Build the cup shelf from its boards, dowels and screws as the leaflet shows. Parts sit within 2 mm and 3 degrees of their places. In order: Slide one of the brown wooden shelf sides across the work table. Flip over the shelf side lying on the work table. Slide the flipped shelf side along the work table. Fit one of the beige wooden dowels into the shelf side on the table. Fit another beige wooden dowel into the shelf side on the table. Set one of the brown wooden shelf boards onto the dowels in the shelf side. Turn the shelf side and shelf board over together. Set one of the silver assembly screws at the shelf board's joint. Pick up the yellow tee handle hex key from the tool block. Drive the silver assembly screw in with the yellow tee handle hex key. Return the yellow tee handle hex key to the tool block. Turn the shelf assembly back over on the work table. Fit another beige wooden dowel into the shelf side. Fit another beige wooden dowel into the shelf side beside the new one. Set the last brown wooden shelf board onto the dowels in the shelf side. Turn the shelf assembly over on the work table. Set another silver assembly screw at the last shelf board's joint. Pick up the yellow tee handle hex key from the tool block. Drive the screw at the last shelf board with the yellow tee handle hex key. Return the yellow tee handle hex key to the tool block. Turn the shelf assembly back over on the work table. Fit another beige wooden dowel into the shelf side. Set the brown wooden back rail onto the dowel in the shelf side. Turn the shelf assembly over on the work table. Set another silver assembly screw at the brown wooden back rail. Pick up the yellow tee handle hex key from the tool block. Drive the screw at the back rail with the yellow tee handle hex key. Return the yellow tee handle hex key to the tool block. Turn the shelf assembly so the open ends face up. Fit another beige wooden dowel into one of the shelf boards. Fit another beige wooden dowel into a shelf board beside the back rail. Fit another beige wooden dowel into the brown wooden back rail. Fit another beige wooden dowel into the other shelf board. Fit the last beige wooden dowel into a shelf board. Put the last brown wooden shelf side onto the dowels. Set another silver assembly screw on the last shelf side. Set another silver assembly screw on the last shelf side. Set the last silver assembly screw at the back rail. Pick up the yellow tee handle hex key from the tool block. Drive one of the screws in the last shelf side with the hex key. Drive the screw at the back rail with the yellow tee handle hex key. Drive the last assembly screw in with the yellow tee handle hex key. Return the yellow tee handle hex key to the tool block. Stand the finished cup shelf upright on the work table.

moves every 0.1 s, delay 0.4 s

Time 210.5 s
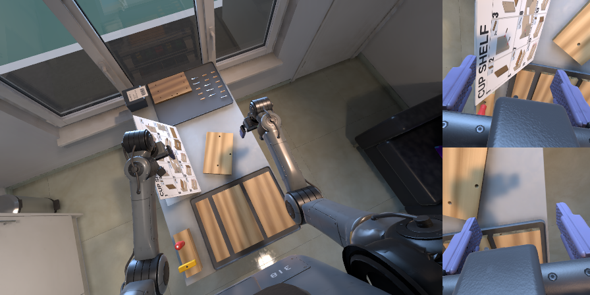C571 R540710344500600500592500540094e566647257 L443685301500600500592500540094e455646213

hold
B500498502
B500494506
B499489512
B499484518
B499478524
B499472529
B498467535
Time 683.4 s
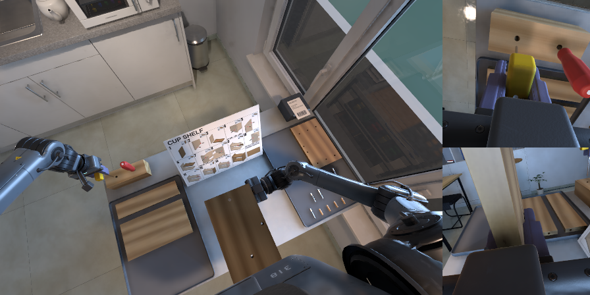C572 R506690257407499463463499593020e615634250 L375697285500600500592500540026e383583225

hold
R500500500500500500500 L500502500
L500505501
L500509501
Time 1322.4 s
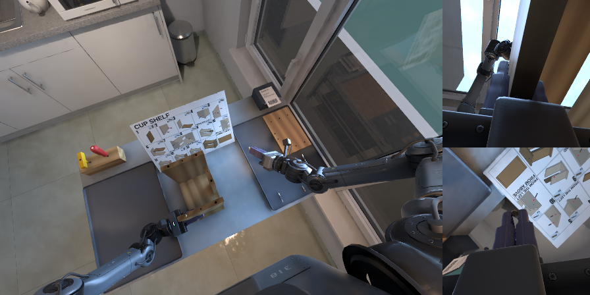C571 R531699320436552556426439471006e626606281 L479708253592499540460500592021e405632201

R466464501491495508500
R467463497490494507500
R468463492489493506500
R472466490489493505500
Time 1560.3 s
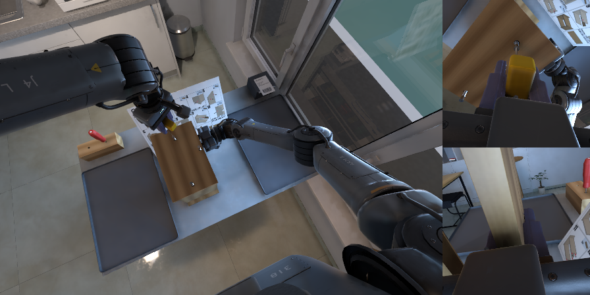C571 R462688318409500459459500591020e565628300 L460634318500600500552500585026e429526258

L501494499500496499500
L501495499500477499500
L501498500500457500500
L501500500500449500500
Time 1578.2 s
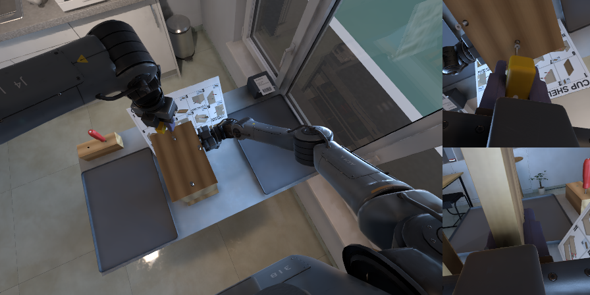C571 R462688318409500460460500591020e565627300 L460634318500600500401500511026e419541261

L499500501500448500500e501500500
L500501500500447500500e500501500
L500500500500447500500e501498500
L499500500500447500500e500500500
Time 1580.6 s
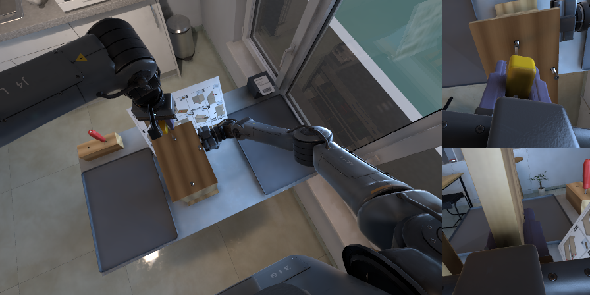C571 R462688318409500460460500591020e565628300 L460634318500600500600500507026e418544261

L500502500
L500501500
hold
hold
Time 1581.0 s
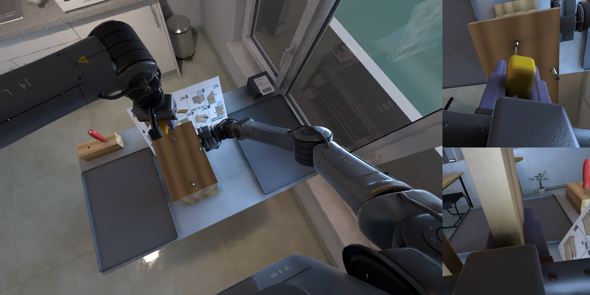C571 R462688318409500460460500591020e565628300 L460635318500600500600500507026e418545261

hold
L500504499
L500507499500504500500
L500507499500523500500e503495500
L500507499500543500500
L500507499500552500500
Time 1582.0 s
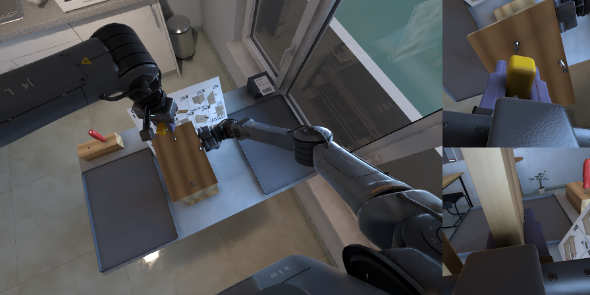C571 R462688318409500460460500591020e565628300 L460636318501600500597499474026e419543261

L500507500501553500500
L500507500501540501500
L500507500502527501500
L500507500502521500500
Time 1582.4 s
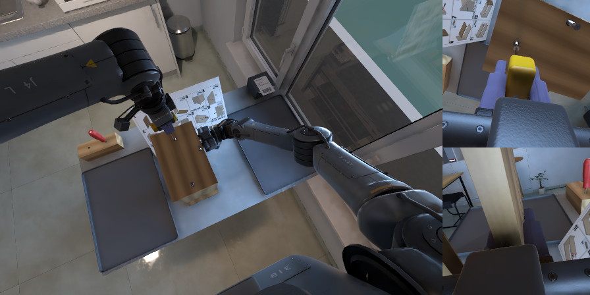C571 R462688318409500460460500591020e565628300 L460636318501600499548499412026e422537261

L500507500501520500500
L500507500501519500500
L500507500501522500500
L500507500502535500500e502499501
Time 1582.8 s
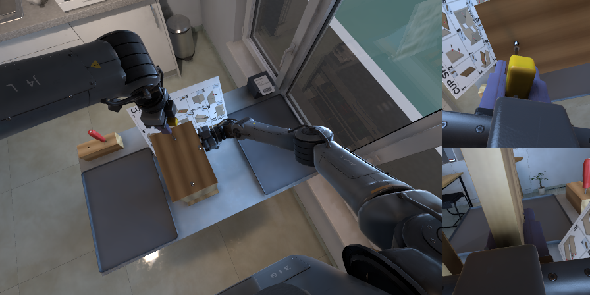C571 R462688318409500460460500591020e565627300 L460636318500600499491499400026e425532260

L501507500502546500500e500500501
L501507500502539500500e498504501
L501507500501526500500
L500507500501521500500
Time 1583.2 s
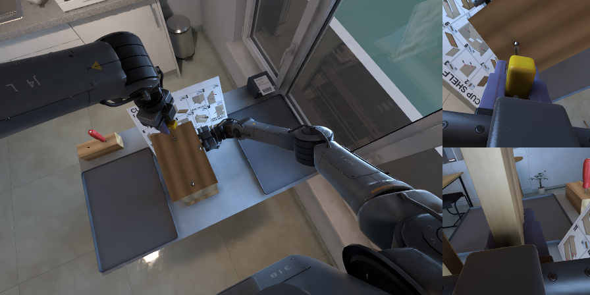C571 R462688318409500460460500591020e566627300 L460636318501600498463499407026e427531260

L501507500502520500500e497503501
L500507499502519500500e494507501
L500507500501522500500
L500507500501535499500e499502501
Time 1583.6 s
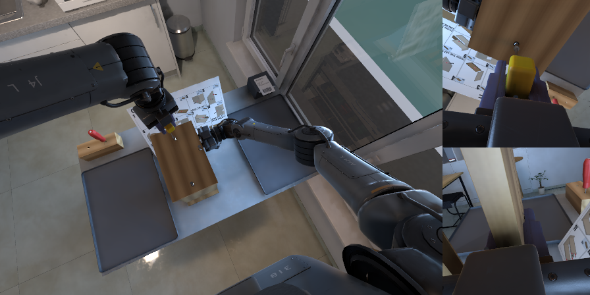C571 R462688318409500460460500591020e566628300 L460636318500600498422499438026e427530260

L500507499501548500500e498502501
L501507499501554500500e498503501
L501507499501553500500e499503501
L501507500501540499500e497504501
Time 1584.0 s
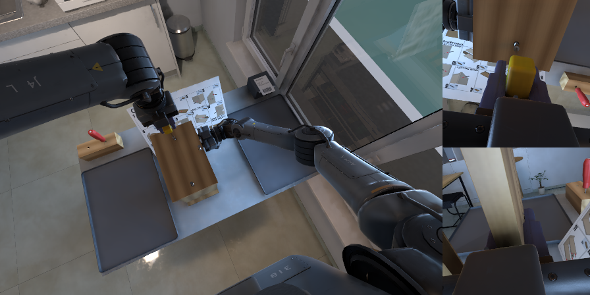C571 R462688318409500460460500591020e566627300 L460636318500600499407499463026e427530260

L500507500500527499500
L501507500500521499500
L501507499501520500500
L501507499501520500500e498504501
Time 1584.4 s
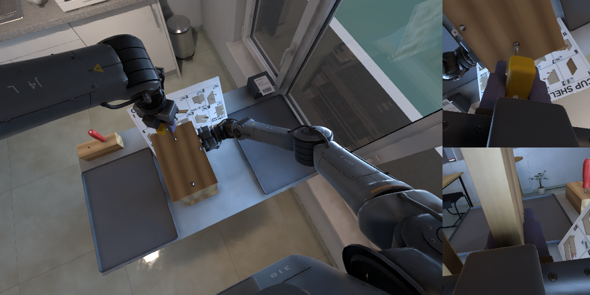C571 R462688318409500460460500591020e565628300 L460636318499600499406499535026e427530260

L501507499501522499500
L500507500500535499500e496506501
L500507500500548500500e498504502
L500507499501553500500e498503501
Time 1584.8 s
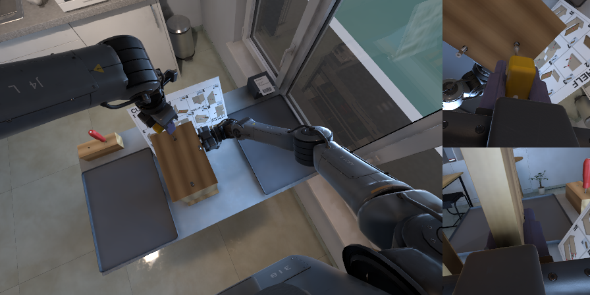C571 R462688318409500460460500591020e565628300 L460636318499600499423500564026e428529260

L500507499501555499500e497504501
L500507500500556500500e500503501
L501507500500552500500
L500507500500532500500
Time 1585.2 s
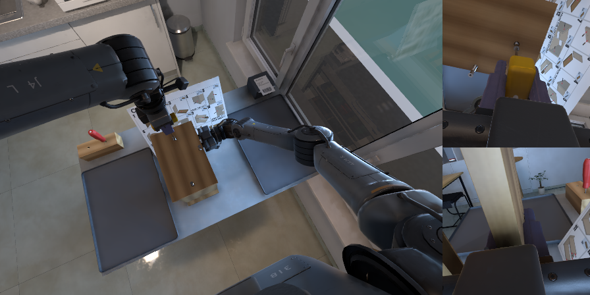C571 R462688318409500460460500591020e565627300 L460636318499600499463500593026e427530260

L500507499501513500500
L500506499501504500500
hold
hold
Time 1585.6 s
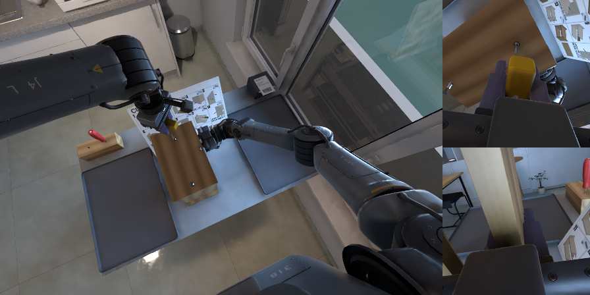C571 R462688318409500460460500591020e565628300 L460636318500600500540500592026e428529259

L500504499500500500500
L500501499500499500500
L500498499
L500495499500496500500
L500495499500477500500
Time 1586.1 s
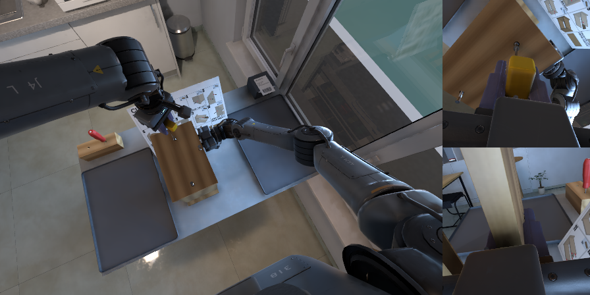C571 R462688318409500460460500591020e565628300 L460636318500600500549500587026e428529259

L500498500499457500500
L500500500500449500500
L500500500500448500500
L500500500500447500500
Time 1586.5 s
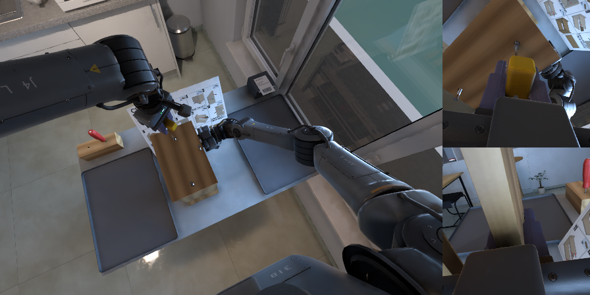C571 R462688318409500460460500591020e565627300 L460635318500600501541499591026e428528259

L501500500500447500500
L501500500500448500500e494511502
L501500500500448500500
L500500500500447500500
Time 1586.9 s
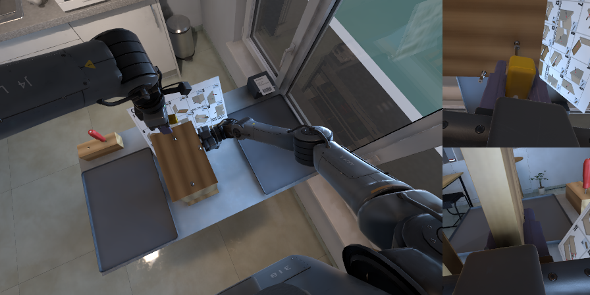C571 R462688318409500460460500591020e565628300 L460635318500600500465500594026e423533260

L500500500500447500500
L501500500500447500500e500503501
L501500501500447500500
L500500501500447500500e502499501
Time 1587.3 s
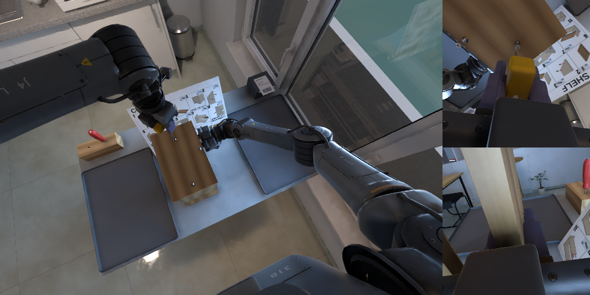C571 R462688318409500460460500591020e565628300 L460635318500600500408500539026e420539261

L500501500499447500500
L500499501500448500500e502498501
L500500500500447500500e502497500
L500500500500447500500e502497500
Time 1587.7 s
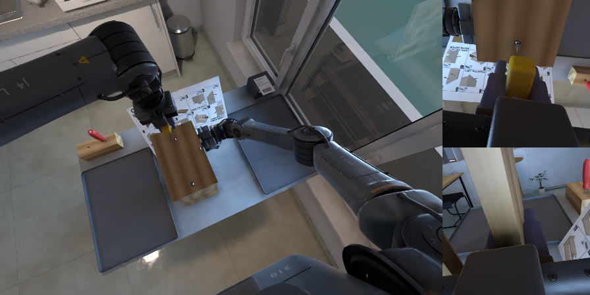C571 R462688318409500460460500591020e565628300 L460635318500600500409500459026e418543261

L500501500500447500500e500501500
L499500501500447500500e500500500
L499500500500447500500e500501500
L500499500500447500500e500500500
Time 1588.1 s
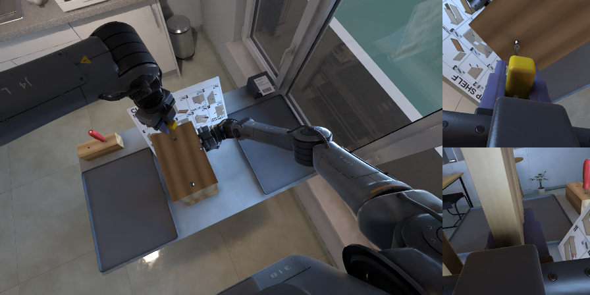C571 R462688318409500459459500591020e565628300 L460635318500600500467500406026e419542261

L500500500500447500500e500501500
L499500500500447500500e500500500
L500500500500447499500e500498500
L500499500500448499500e500499500
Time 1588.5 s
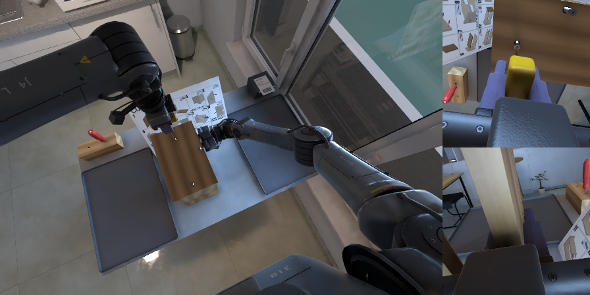C571 R462688318409500459459500591020e565628300 L460635318500600500546500411026e419542261

L499500500500451500500
L500500500500470500500
L500500500500490500500
hold
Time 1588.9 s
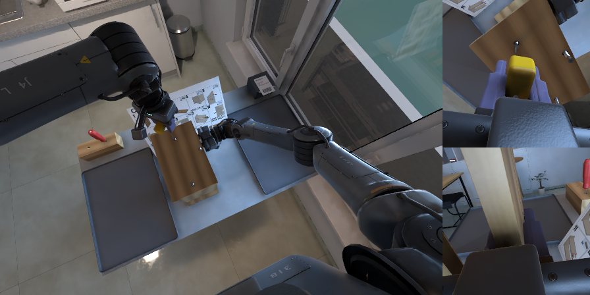C571 R462688318409500459459500591020e565628300 L460635318500600500596500473026e419542261

hold
hold
hold
hold
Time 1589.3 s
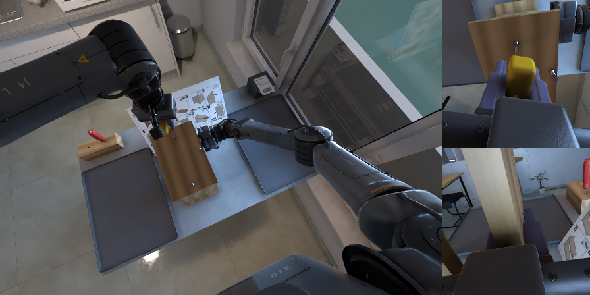C571 R462688318409500459459500591020e565628300 L460635318500600501599500510026e418544261

hold
hold
hold
hold
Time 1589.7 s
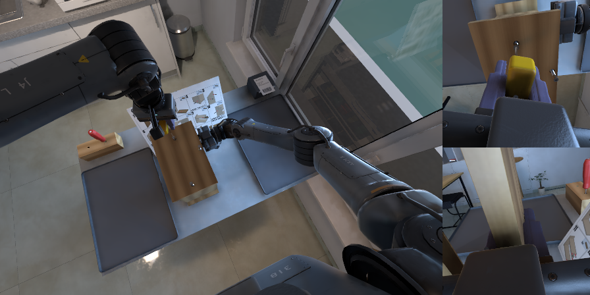C571 R462688318409500460460500591020e565628300 L460635318500600501600500510026e418544261

hold
L500500499500501500500
L500501499
L499502499
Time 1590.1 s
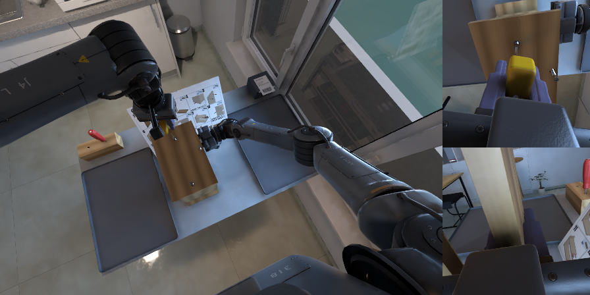C571 R462688318409500460460500591020e565628300 L460635318500600501600500510026e418544261

L499503499
L500504500
L500504500
hold
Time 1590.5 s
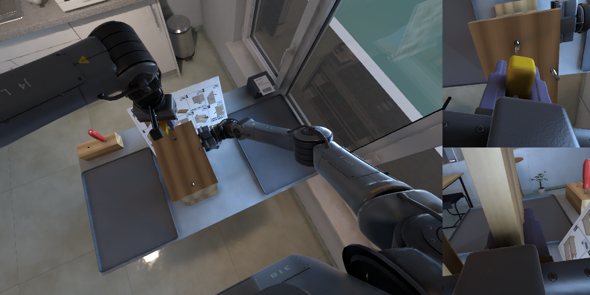C571 R462688318409500460460500591020e565628300 L460635318500600501600500509026e418544261

L500502500
hold
hold
L499504500
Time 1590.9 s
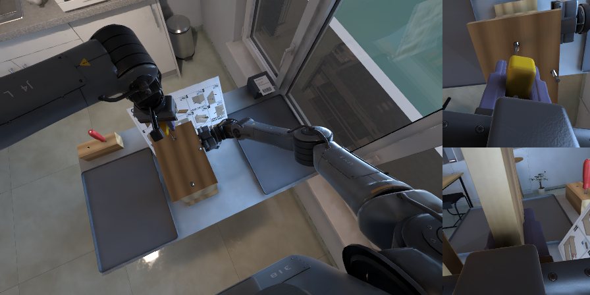C571 R462688318409500460460500591020e565628300 L460636318500600501600500509026e417545261

L500505500500504500500
L500506500500522500500e504495501
L500506499500540500500
L501506499501549501500
L501506499501551501500e508489499
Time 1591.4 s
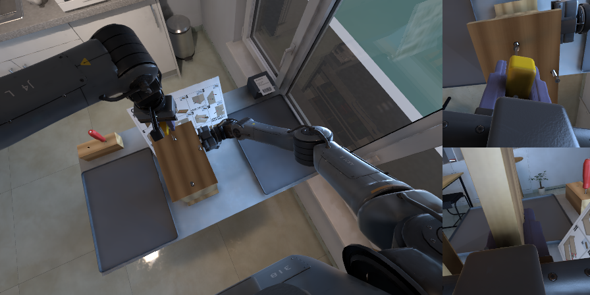C571 R462688318409500460460500591020e565628300 L460636318501600500600499509026e418545261

L500505499500551500500
L500505499501550500500
L500505499501538501500
L500505499500525501500e507493501
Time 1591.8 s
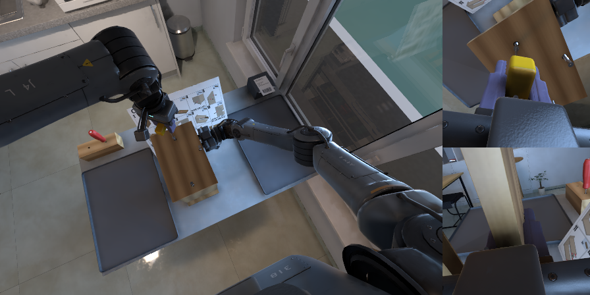C571 R462688318409500460460500591020e565628300 L460637318501600500592499461026e419542261

L500505499500520501500
L500505499501519501500
L500505499501519501500
L500505500500521500500
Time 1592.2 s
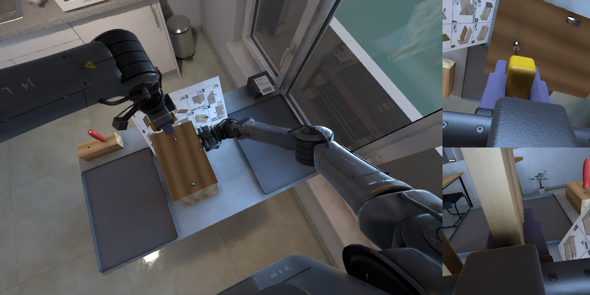C571 R462688318409500460460500591020e566627300 L460636318501600500548499412026e422536260

L500506500500532500500
L500506499501545501500e510490500
L500506499501551501500e507494500
L500506499501552500500
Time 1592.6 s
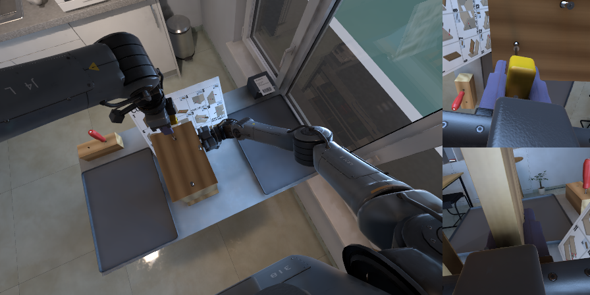C571 R462688318409500460460500591020e565628300 L460636318501600500523500403026e424534260

L500506499501552500500e500501500
L500506499501552501500e497506502
L500506499501552500500
L500506499501549500500e499502501
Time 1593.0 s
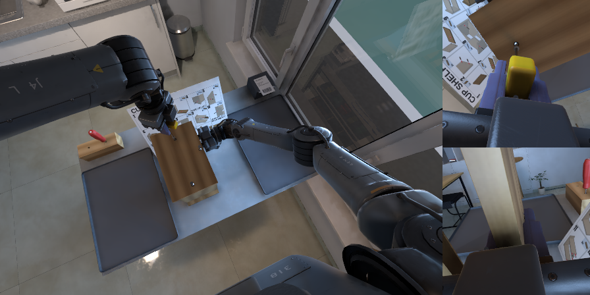C571 R462688318409500460460500591020e565628300 L460637318500600499465499406026e426531260

L500506499501538500500
L500506499500526500500
L500506499500520500500e500503501
L501506499501519501500e497507502
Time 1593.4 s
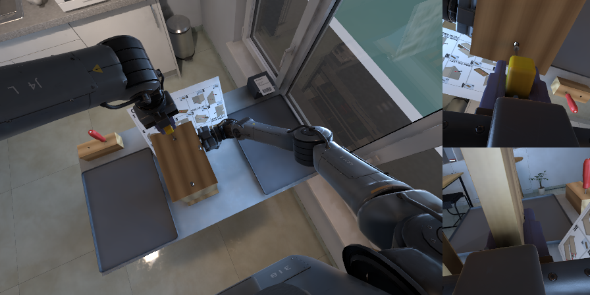C571 R462688318409500460460500591020e565628300 L460637318500600499410500456026e426531260

L501506499500519500500
L500506499500521500500
L500506499500533500500e500502501
L500506499500545500500e500502501
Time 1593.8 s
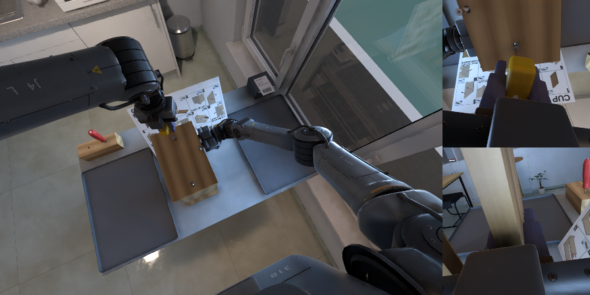C571 R462688318409500460460500591020e565628300 L460637318500600499400500497026e426531260

L500506499500550500500e500502501
L500506499501552500500e499503501
L500506499500553500500e501502501
L500506500500552500500e501503502
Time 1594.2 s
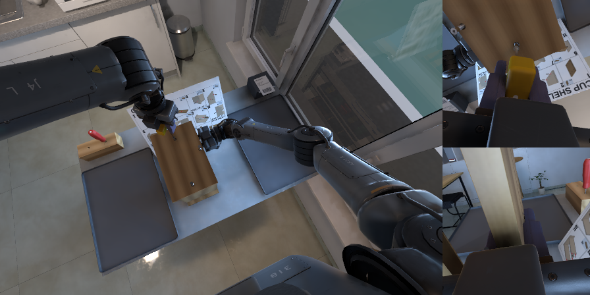C571 R462688318409500460460500591020e565628300 L460637318500600500405500531026e426531260

L500506499500552500500e501502502
L500506499501550500500e500502501
L500506499500538500500
L500506499500525500500
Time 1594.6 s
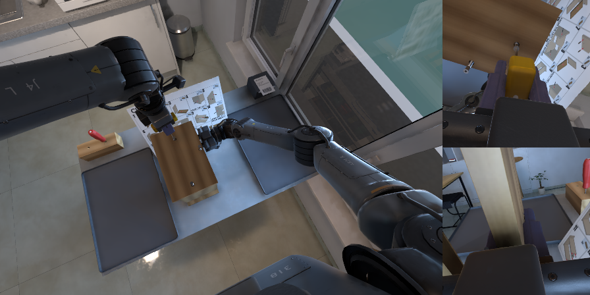C571 R462688318409500460460500591020e565628300 L460637318500600500452500588026e426531260

L500506499500520501500
L500506499500520501500
L500506499500519501500
L500506499500518500500
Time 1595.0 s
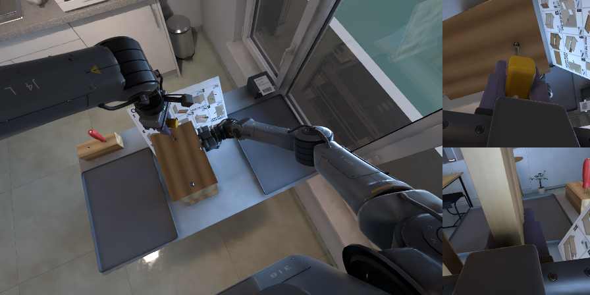C571 R462688318409500460460500591020e565628300 L460637318500600500516500599026e427530259

L500506499500512500500
L500506498
hold
hold
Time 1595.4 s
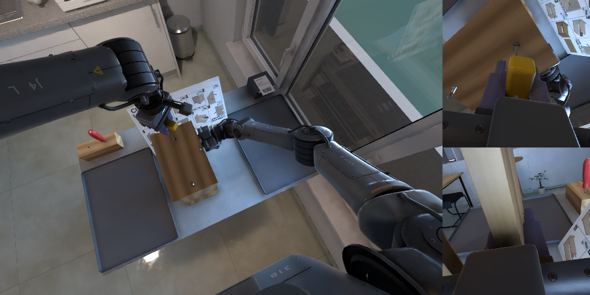C571 R462688318409500460460500591020e565628300 L460637318500600500542500591026e429528259

L500503499500500501500
L500500498500499501500
L500497499
L500494499499496500500
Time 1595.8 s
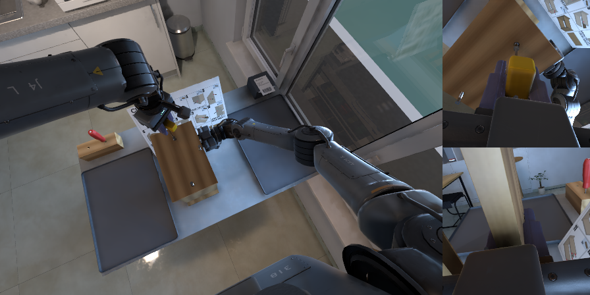C571 R462688318409500460460500591020e565628300 L460637318501600500550500587026e429528259

L500495499499477500500
L500498500500457500500
L500500500500449500500
L501500500500448500500
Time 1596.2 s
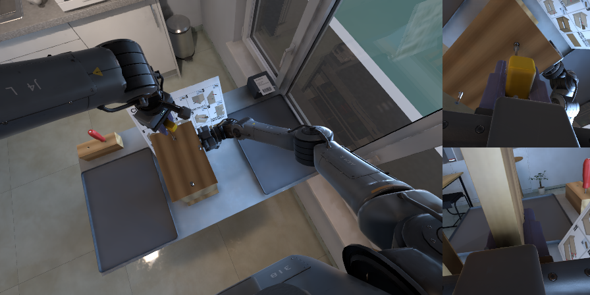C571 R462688318409500460460500591020e565627300 L460636318500600501549499587026e429527259

L501500500500447500500
L500500500500447500500
L500500500500448500500
L501500500500448500500
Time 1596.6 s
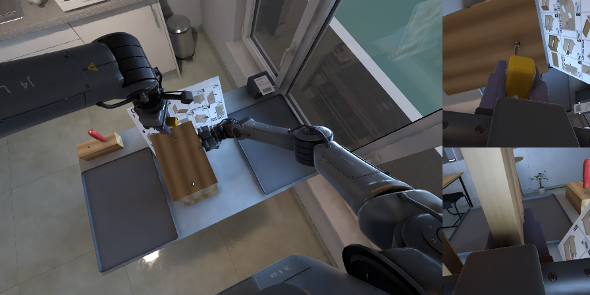C571 R462688318409500460460500591020e565627300 L460635318500600500496500600026e425531259

L501500500500447501500
L500500500500447500500
L501501501500447500500e497508502
L501501501500447500500e502500501
